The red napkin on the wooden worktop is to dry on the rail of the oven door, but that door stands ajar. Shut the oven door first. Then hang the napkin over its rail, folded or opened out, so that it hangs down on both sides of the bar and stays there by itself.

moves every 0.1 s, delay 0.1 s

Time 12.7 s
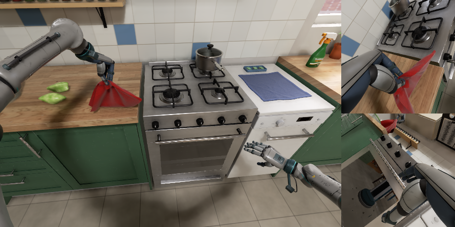C541 R603667367464572559433436538093t515490622i521603619m504605623r488605619l472602598e607598272 L436580401494600495450493414000t515462623i522448620m504450624r488452620l472450606e408548301

L543494473496528507500
L543496470496529507500e507498503
L542498470496529507500
L541499471496529507500
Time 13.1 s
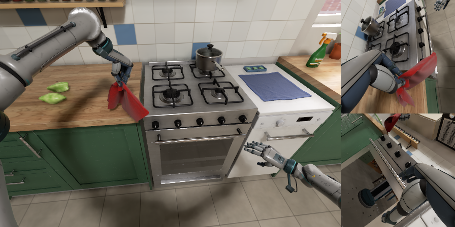C541 R603667367464572559433436538093t515490622i521603619m504605623r488605619l472602598e607598272 L455577389481598496421482442000t516462623i522448620m504450624r488452620l472450606e412545302

L542499471496529507500
L541502474497529507500
L540505477499529507500
L537509482501528507500e518502510
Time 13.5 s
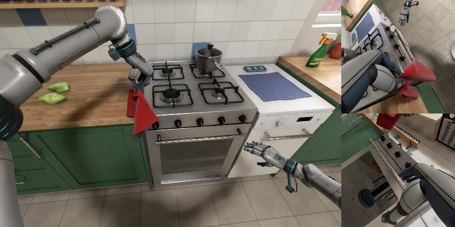C541 R603667367464572559433436538093t515490622i521603619m504605623r487605619l472602598e607598272 L472577377469595503406470482000t516462623i522448620m504450624r488452620l472450606e419543305

L534513487502528507500
L533516490503529506500
R500500500 L532517492503529506500
L531517492504528506500i498522489
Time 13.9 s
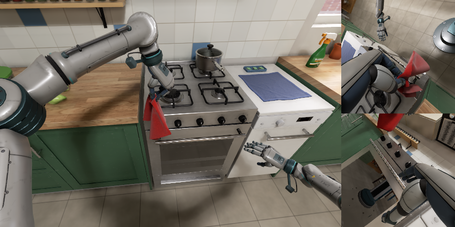C541 R603668367464572559433436538093t515490622i521603619m504605623r488605619l472602598e607599272 L488582371464591521411460522000t516462623i522448620m504450624r488452620l472450606e427544309

L531517492505529506500e520508509
L531517492505529506500i498522489e520510509
L531518493505529506500
L532518496505528506500
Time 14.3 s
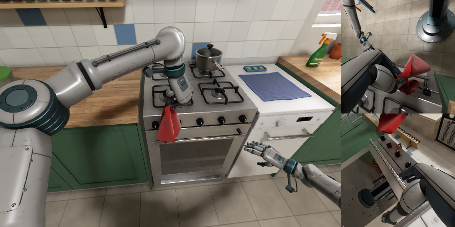C541 R603667367464572559433436538093t515490622i521603619m504605623r488605619l472602598e607598272 L502589368470585543433449554000t516461623i521447620m504450624r488452620l472450606e436547313

L533520498506529505500
L533520501506529503500
L531520504506527502500e520517507
L527517505506523502500e519517506
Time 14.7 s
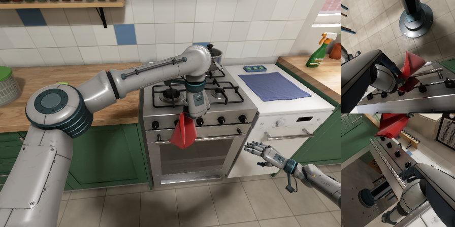C541 R603667367464572559433436538093t515490622i521603619m504605623r487605619l472602598e607598272 L517598368486579560465440572000t517461623i521447621m504450624r488452620l472450606e446551315

L522515505505519501500
L515509503504513500500
L508505502502508500500
L503502501
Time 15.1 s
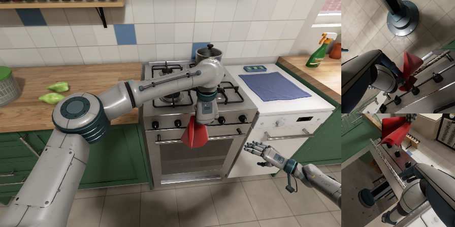C541 R603667367464572559433436538093t515490622i521603619m504605623r488605619l472602598e607598272 L527604370503574567488434574000t517461623i521447621m504450624r488452620l472450606e452557317

hold
hold
hold
hold
